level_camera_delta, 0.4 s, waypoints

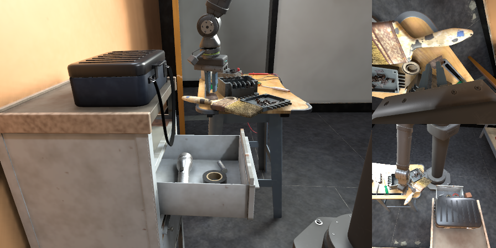R 84 243 952, 4 99 15, -87 -4 49, 13. Camera 815, -2 37 93, 100 5 0

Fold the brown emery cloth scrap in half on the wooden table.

R501498501483464501500
